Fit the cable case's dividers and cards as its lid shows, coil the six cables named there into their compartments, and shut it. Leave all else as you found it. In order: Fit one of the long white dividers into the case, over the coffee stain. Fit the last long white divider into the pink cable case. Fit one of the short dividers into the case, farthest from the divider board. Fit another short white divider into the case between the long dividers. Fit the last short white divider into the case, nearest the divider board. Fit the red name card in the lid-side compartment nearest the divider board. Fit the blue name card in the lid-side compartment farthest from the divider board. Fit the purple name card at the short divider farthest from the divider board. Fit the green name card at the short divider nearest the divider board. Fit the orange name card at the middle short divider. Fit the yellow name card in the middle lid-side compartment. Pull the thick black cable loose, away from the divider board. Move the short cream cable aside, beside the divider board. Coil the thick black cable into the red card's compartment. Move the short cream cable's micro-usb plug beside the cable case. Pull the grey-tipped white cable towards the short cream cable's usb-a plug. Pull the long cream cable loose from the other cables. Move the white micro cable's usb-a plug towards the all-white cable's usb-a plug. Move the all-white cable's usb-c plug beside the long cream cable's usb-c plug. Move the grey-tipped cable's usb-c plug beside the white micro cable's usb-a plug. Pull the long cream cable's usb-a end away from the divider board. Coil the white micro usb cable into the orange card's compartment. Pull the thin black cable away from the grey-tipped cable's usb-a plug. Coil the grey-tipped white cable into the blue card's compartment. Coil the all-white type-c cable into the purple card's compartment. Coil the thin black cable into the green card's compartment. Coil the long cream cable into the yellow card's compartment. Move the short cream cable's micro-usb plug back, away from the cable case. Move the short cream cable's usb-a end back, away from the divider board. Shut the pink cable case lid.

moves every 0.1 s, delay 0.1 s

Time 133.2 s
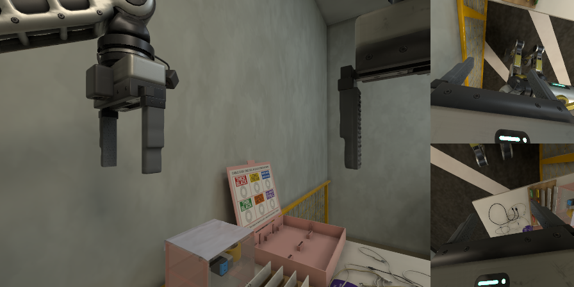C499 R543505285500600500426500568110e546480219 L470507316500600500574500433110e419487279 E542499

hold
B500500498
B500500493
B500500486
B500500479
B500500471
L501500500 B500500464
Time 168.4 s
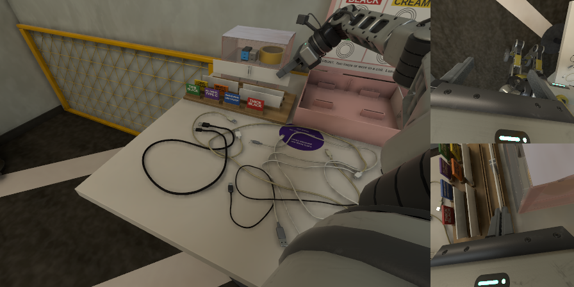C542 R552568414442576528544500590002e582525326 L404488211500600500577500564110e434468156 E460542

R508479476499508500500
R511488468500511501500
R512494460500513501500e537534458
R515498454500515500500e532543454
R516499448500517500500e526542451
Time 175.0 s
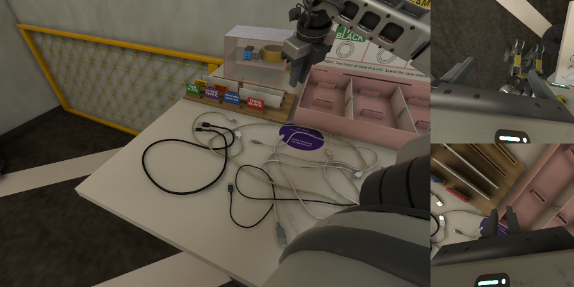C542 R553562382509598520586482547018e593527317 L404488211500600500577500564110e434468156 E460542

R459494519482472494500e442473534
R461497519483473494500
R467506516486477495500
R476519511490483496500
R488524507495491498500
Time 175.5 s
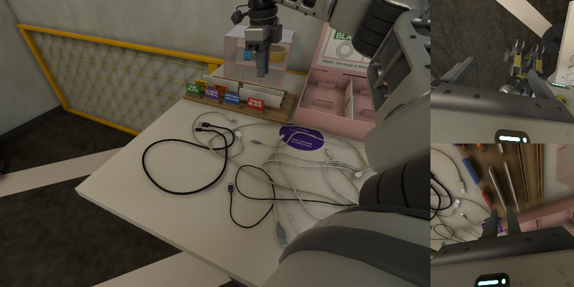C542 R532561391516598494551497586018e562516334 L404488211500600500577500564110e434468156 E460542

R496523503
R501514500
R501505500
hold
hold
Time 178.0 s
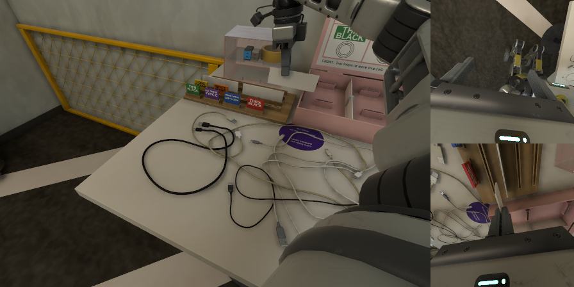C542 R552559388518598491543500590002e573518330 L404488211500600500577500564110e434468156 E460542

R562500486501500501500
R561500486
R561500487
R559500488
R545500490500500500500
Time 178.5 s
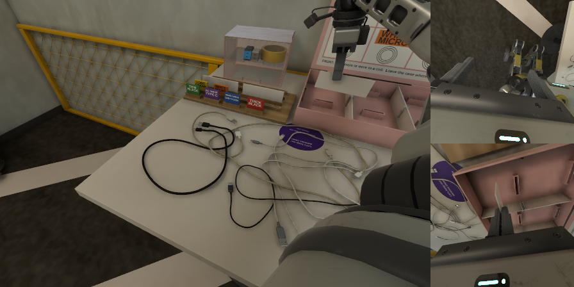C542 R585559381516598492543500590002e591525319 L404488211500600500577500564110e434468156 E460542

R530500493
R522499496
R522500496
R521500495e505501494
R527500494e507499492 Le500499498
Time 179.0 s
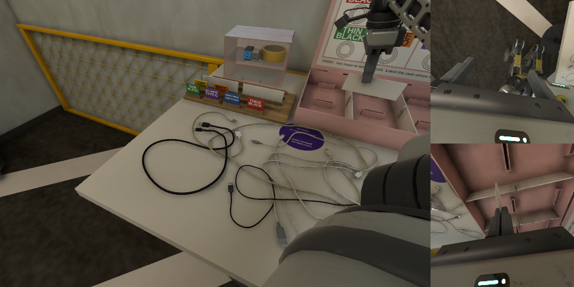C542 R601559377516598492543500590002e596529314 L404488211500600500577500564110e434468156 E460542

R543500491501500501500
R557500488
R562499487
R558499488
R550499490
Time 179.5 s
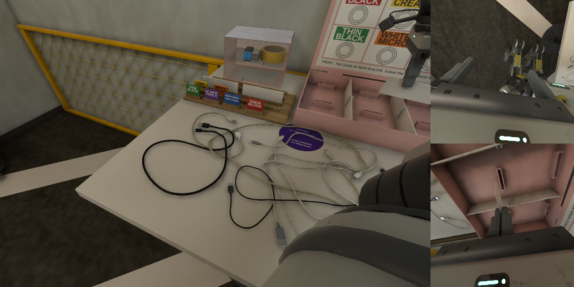C542 R626559371514599493543500590002e599529310 L404488211500600500577500564110e434468155 E460542

R544499492501500499500
R534503493
R521511496500500500500
R510512499
R503506500
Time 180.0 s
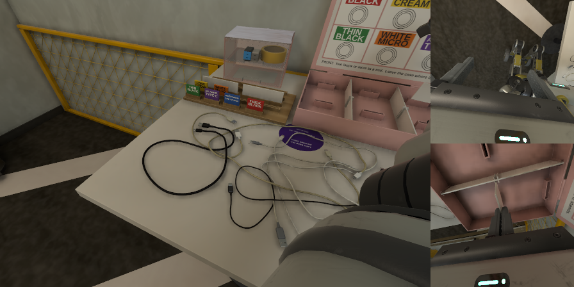C542 R644562367513599493544500590002e595525315 L404488211500600500577500564110e434468155 E460542

R501501500500500499500
hold
hold
R500502499
R499504498499500501500
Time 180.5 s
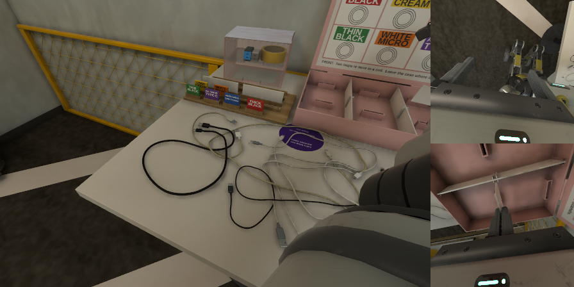C542 R645563367514599493543500590002e595525315 L404488211500600500577500564110e434468155 E460542

R500506498
R500506500500500500500
R501504499
R502502499
R501504500499500498500
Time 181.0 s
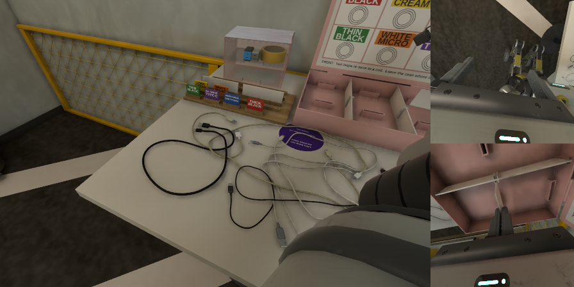C542 R645565367514599493544500590002e596527313 L404488211500600500577500564110e434468155 E460542

R499509501498500495500
R499512500
R499511500
R499506500
hold
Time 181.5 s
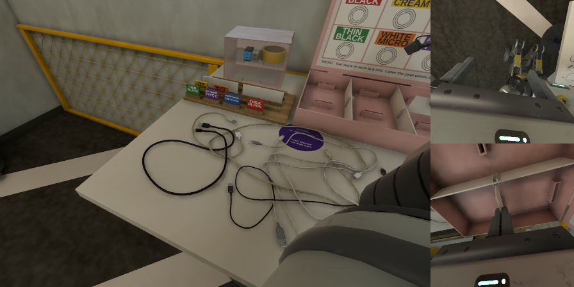C542 R645570367519598491544500590002e598528311 L404488211500600500577500564110e434468155 E460542

hold
R500506500
R500512500
R500516500
R500515500
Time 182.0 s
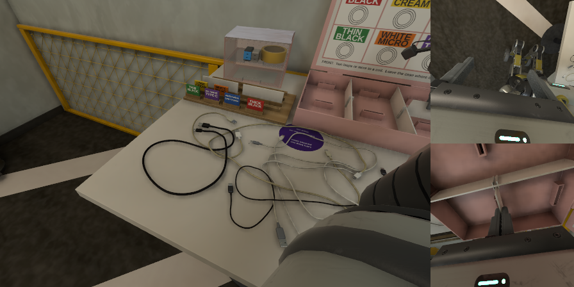C542 R645573367519598491544500590002e599529310 L404488211500600500577500564110e434468155 E460542

R500514500
R500512500
R500508500
R500503500500500500512
R500501500
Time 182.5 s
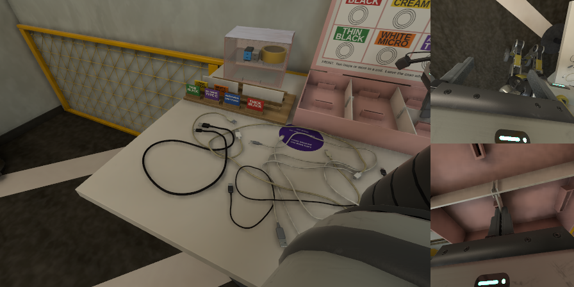C542 R645579367519598491544500590002e600530309 L404488211500600500577500564110e434468155 E460542

hold
hold
R500497500
R500486500
R498474501500500500504
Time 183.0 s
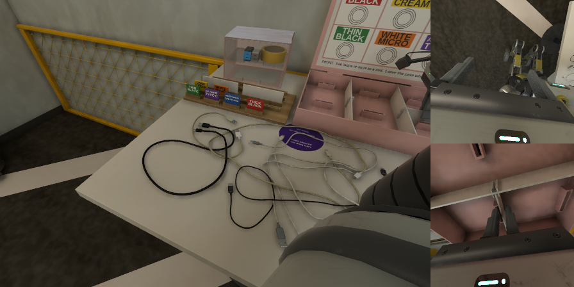C542 R645578367519598491544500590014e600530308 L404488211500600500577500564110e434468155 E460542

R489466503
R477466507500500501500
R460477512501500502500
R445489516501500503500e502504499
R438496517501500503500e499504502
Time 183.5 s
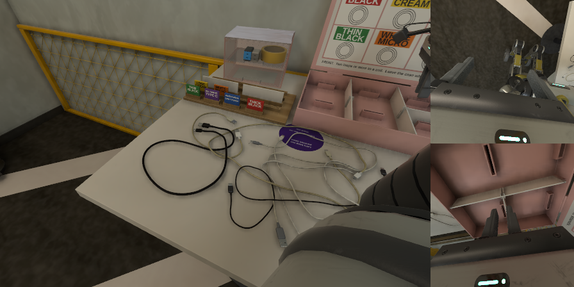C542 R632564371517598492543500590018e599528310 L404488211500600500577500564110e434468155 E460542

R436497518501500503500
R435497518501500504500
R435497519501500504500
R435497519501500504500
R436496518501500504500
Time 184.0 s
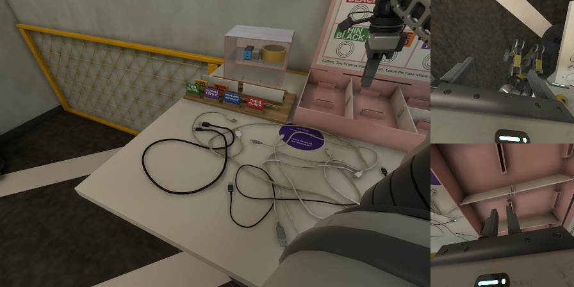C542 R598561381511599494543500590018e596528313 L404488211500600500577500564110e434468156 E460542

R436496518502500504500e479493519
R436496518502500504500e476491520
R436496519502500504500e473491521
R437497519502500504500e470492521
R437497518502500503500
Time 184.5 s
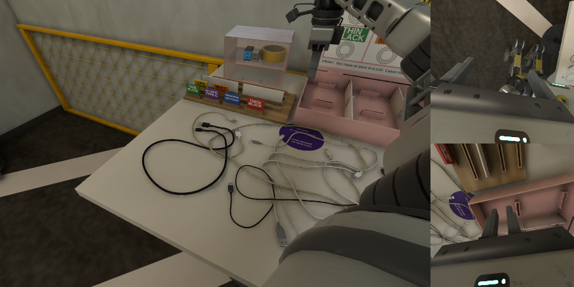C542 R564560390505600497543500590018e584525324 L404488211500600500577500564110e434468156 E460542

R439499517501500503500
R448507515501500503500
R461518512501500502500
R479525507501500502500
R493525502
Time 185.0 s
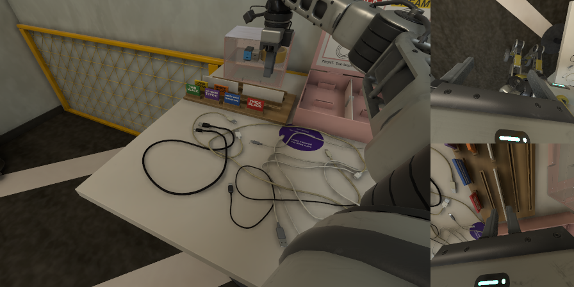C542 R538564398500600499543501590018e567523334 L404488211500600500577500564110e434468155 E460542

R501516500
hold
hold
hold
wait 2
R500508500
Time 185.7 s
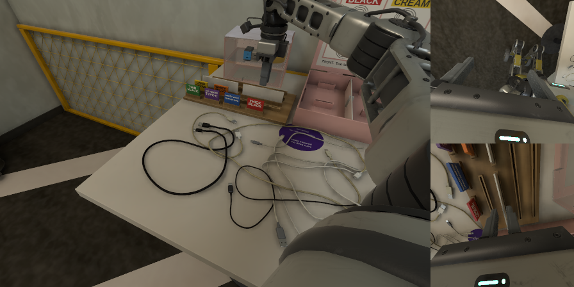C542 R537570398500600500544501590018e567526334 L404488211500600500577500564110e434468155 E460542

R500516501501501499500
R500519501
R500516501
R500509500
R500503500500500500482
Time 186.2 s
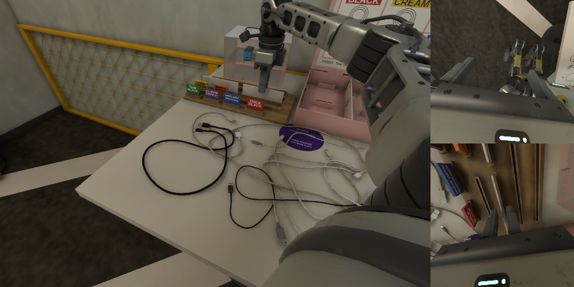C542 R537577399500600500544499590018e568528333 L404488211500600500577500564110e434468155 E460542

hold
hold
hold
R500498500
R500491500
R500482500
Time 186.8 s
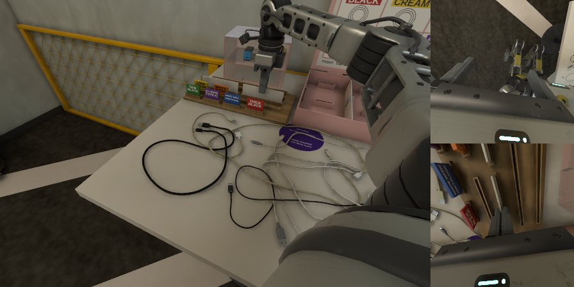C542 R537577399500600500544499590002e568528333 L404488211500600500577500564110e434468155 E460542

R500472500
R502465499
R514467496
R528474493
R544486490499500499500
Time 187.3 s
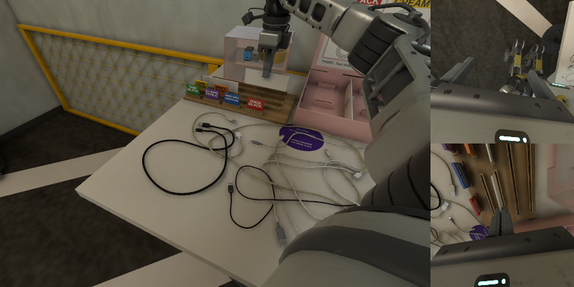C542 R539563398500600501544499590002e568524333 L404488211500600500577500564110e434468155 E460542

R554496488
R558500487499500499500
R558500486499500499500
R557500486
R558501486499500499500
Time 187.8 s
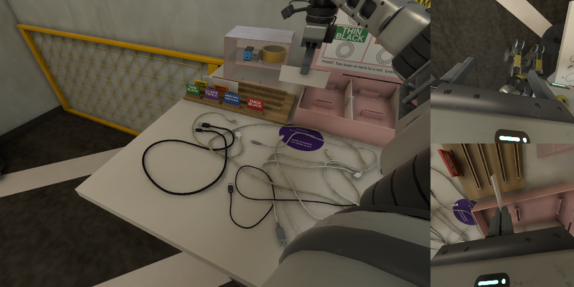C542 R566559392502600499544500590002e583525325 L404488211500600500577500564110e434468155 E460542

R558501487499500498500
R558500487
R558500487
R558500486500500499500
R555501487500500498500
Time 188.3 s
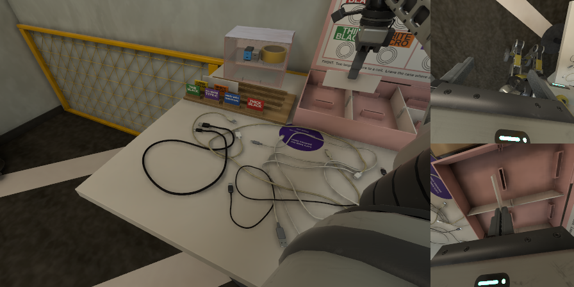C542 R597560384503600498544500590002e593527317 L404488211500600500577500564110e434468155 E460542

R549503488
R532509493
R514513497499500499500
R503510500
hold
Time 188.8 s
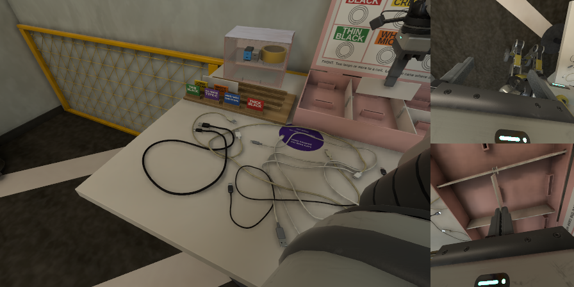C542 R618563379505600498544500590002e596527314 L404488211500600500577500564110e434468155 E460542

hold
hold
R500503501
R500505501
R500507501
R499506500
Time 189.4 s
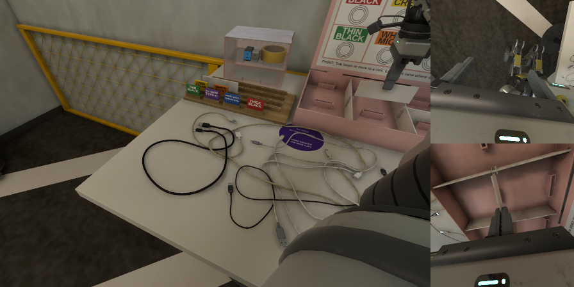C542 R618565380505600498544500590002e596528314 L404488211500600500577500564110e434468155 E460542

R498504500
R498502501501500501500
R499505501502500503500
R501508500502500505500
R501508500502500504500
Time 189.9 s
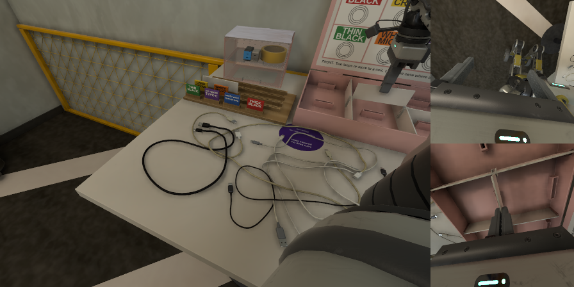C542 R618568380503600499544500590002e597528313 L404488211500600500577500564110e434468155 E460542

R501506500
R500503499
hold
hold
R500500500
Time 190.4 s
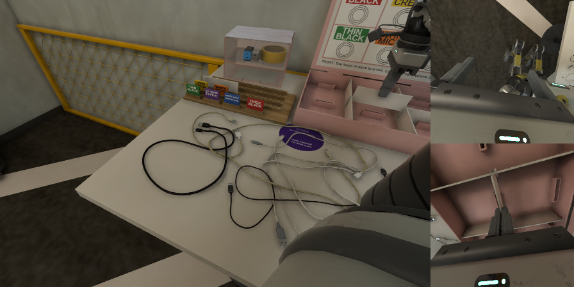C542 R618570380500600501544499590002e598528311 L404488211500600500577500564110e434468155 E460542

hold
R500501500
R500506500
R500511500
R500514500
R500514500
R500513500
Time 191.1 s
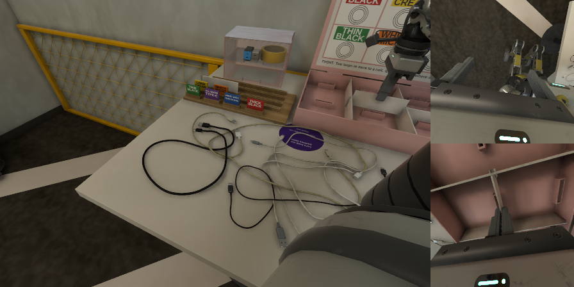C542 R618574380500600501544500590002e599529310 L404488211500600500577500564110e434468155 E460542

R500512500
R500508500
R500503500500500500512
hold
hold
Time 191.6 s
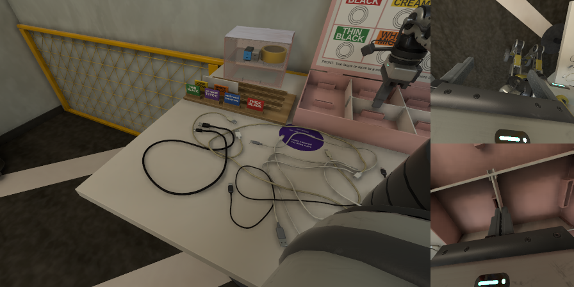C542 R618579380500600501544499590010e599529310 L404488211500600500577500564110e434468156 E460542

hold
R500498500
R500488500
R499476500500500500504
R491467502500500501500
